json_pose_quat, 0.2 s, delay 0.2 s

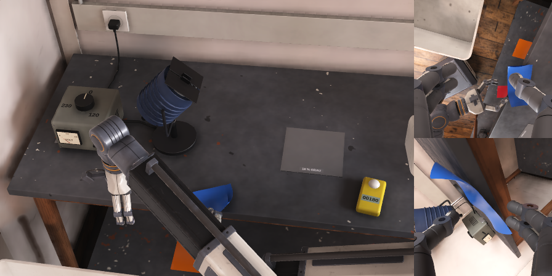R 606 65 26, 87 -32 -38, -12 62 -78, 64, tips 0 -41 146, 12 40 146, -12 39 146. L 633 259 242, 0 0 -100, 84 -54 0, 70, tips 0 45 145, 12 -43 147, -12 -43 147. Camera -282 581 1453, 59 -36 -73, -57 -82 -6
{"right": {"position": [0.606, 0.065, 0.026], "rotation": [0.435, -0.265, 0.788, -0.346], "gripper": 0.064, "thumb": [0.000, -0.041, 0.146], "index": [0.012, 0.040, 0.146], "middle": [-0.012, 0.039, 0.146]}, "left": {"position": [0.633, 0.259, 0.242], "rotation": [0.001, 0.876, 0.482, 0.000], "gripper": 0.070, "thumb": [0.000, 0.045, 0.145], "index": [0.012, -0.043, 0.147], "middle": [-0.012, -0.043, 0.147]}}

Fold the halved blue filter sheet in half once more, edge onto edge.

{"right": {"position": [0.607, 0.064, 0.017], "rotation": [0.439, -0.258, 0.789, -0.344], "middle": [-0.012, 0.040, 0.146]}, "left": {"thumb": [0.000, 0.045, 0.146]}}
